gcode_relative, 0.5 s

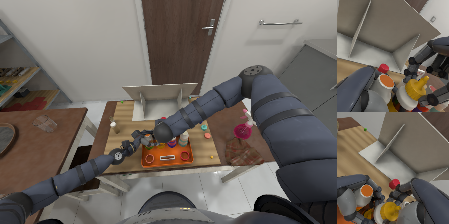R 442 7 140, 0 0 -100, 100 3 0, 27, tips 14 24 124, 24 66 125, 5 66 125, -10 43 56, -22 42 51. L 450 24 87, 1 -93 -36, -100 -1 0, 35, tips 16 -13 124, 22 -64 125, 3 -62 125, -12 -57 121, -27 -59 109. Base. Camera 126 -7 702, 63 -6 -77, -9 -100 0

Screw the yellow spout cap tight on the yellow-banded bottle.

T1 G91 G1 X0.0 Y-0.3 Z-0.1 A0.2 B0.1 C-15.7 S12.0
T2 G91 G1 X0.0 Y0.0 Z0.0 A0.0 B0.0 C0.0 S20.1
T2 M100 (ring) -0.2 1.7 -0.2
